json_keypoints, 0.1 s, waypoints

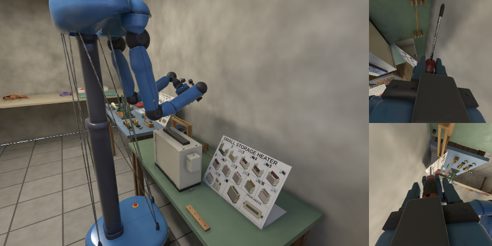R 509 -36 426, 28 83 -47, -86 0 -50, 60. L 517 -4 410, 40 -57 -71, 87 0 49, 26. Base. Camera -234 -1171 708, 49 81 -32, 86 -51 0
{"right": {"points": [475.0, -136.2, 483.4, 543.0, -36.1, 446.6, 474.0, -35.9, 406.4]}, "left": {"points": [468.4, 64.9, 496.0, 537.0, -3.8, 421.7, 496.7, -3.6, 398.8]}, "base": [0.0, 0.0, 0.000]}

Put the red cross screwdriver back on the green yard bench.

{"right": {"points": [467.7, -166.4, 504.4, 536.1, -66.9, 466.7, 467.4, -66.9, 426.3]}, "left": {"points": [466.8, 63.9, 495.3, 525.0, -4.5, 415.2, 507.8, -4.3, 405.0]}, "base": [0.4, 0.0, 0.000]}
